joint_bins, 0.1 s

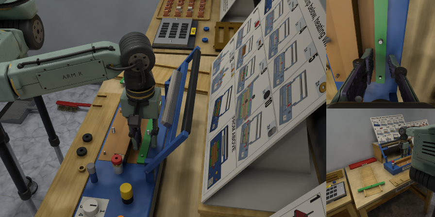R joints 84 99 -82 103 100 -96 -70, 647 -264 80, 0 0 -100, 100 -1 0, 29. Torso joints 608. Base. Camera 793 -822 660, -13 76 -64, 99 14 -4

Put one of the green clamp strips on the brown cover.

128 130 131 128 130 125 128 62 128 128 128 128
